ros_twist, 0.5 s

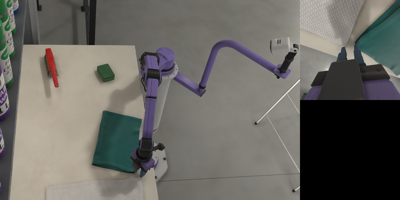R 535 280 33, 0 0 -100, -15 -99 0, 26. Camera 1342 688 1597, -57 -30 -77, -60 79 13

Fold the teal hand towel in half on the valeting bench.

twist: {linear: {x: -0.036, y: -0.046, z: 0.161}, angular: {x: 0.00, y: 0.00, z: -0.40}}
gripper: {position: 0.051}
